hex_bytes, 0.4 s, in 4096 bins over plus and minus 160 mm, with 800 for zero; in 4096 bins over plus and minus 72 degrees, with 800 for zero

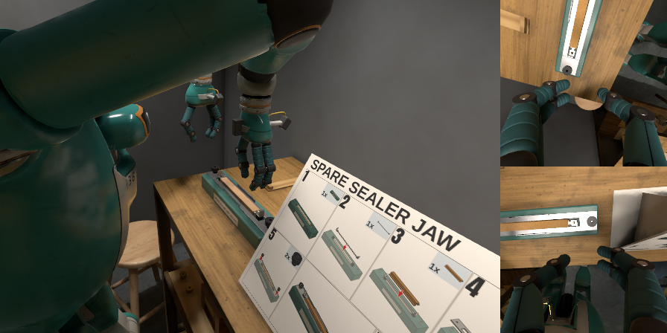R 17 301 593, 0 100 0, 48 0 -88, 40, tips 0 -29 146, 12 28 146, -12 28 146. L -124 297 840, 1 100 0, -73 1 -68, 40, tips 0 29 146, 12 -28 146, -12 -28 147. Base. Camera 486, 2 42 91, 100 -5 0

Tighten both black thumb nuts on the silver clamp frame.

done
